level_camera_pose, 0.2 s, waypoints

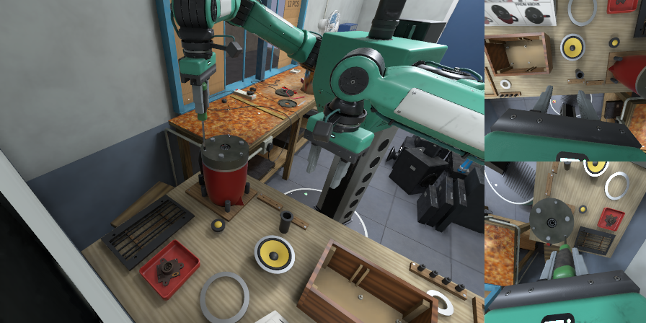R -96 237 544, 0 100 0, -22 0 -97, 29. L 186 305 360, 0 100 0, -63 0 78, 50. Base. Camera 602, 2 61 79, 100 -4 0
R476559386500600500478500403029 L547576340500600500437500578050 B500500500

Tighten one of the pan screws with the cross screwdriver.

R476560386500600500438500422000 L546576340500600500438500578050 B500500499
